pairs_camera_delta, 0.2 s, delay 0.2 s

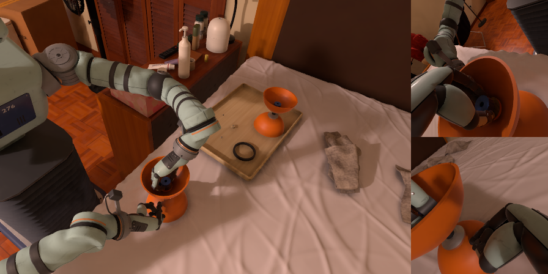R -132 190 674, 17 -32 93, 83 55 4, 0, tips 18 37 67, 14 40 105, 5 37 62. L -108 121 653, -9 67 74, 78 -41 47, 19, tips 12 -24 104, 18 -55 105, 3 -54 105. Base. Camera 687, 9 -67 -74

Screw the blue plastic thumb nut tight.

R: position x=+0 y=+1 z=+2 rotation rx=-0.1 ry=-0.2 rz=+0.2 thumb thumb_x=+0 thumb_y=+0 thumb_z=+1 index index_x=-2 index_y=+11 index_z=+2 middle middle_x=+0 middle_y=+0 middle_z=+0 | L: position x=+0 y=+0 z=+1 rotation rx=+2.0 ry=-14.4 rz=-15.6 grip=+6 thumb thumb_x=+0 thumb_y=+2 thumb_z=+0 index index_x=+0 index_y=-4 index_z=+0 middle middle_x=+0 middle_y=-4 middle_z=+0 | base forward=+0 left=+0 turn_left=+0.0
